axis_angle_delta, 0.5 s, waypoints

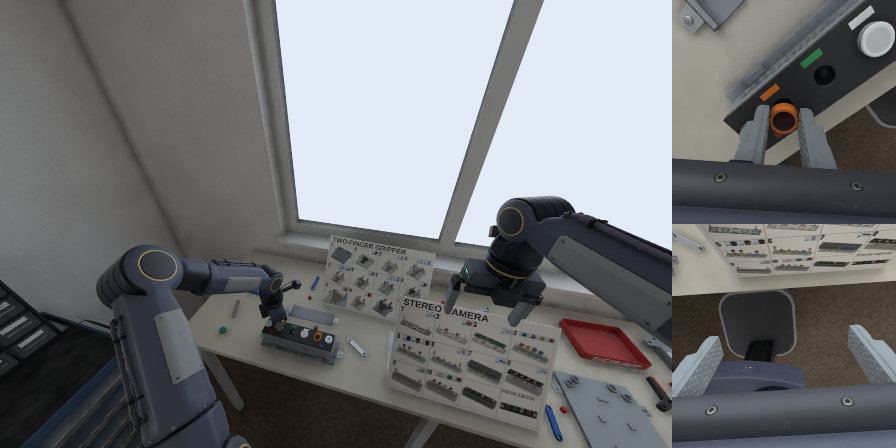R 400 -197 428, 0 0 -100, 0 -100 0, 110. L 462 328 104, 0 0 -100, -73 -69 0, 24. Base. Camera 59 22 829, 81 20 -55, 24 -97 0

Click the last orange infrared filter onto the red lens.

right position: 0.0 0.0 0.0; rotation: 0.16 -0.98 0.06 0.1
left position: 0.0 0.0 -2.0; rotation: -0.07 0.04 1.00 0.4; gripper: 0.0
base: 0.0 0.0 0.0
